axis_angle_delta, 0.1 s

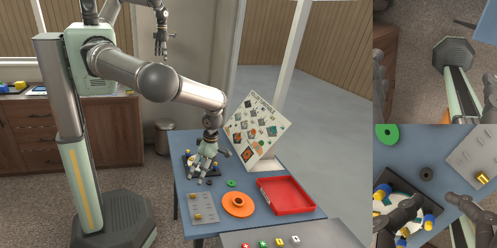R 431 -438 95, 0 0 -100, -81 -59 0, 27, tips 0 -23 145, 23 103 129, 0 21 147, -23 102 129. L 421 269 415, 0 0 -100, 0 -100 0, 126, tips 0 76 145, 23 -74 147, 0 -74 147, -23 -74 147. Base. Camera 91 -1064 696, 31 82 -48, 94 -34 4

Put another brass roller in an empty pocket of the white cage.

right position: -1.5 -3.3 -0.3; rotation: -0.03 0.05 1.00 9.4; gripper: 2.7; thumb: 0.0 0.0 0.0; index: 0.0 0.0 0.0; middle: 0.0 0.0 0.0; ring: 0.0 0.0 0.0
left position: 0.0 0.0 0.0; rotation: 0.01 -1.00 -0.06 0.1
base: 0.0 0.0 0.0
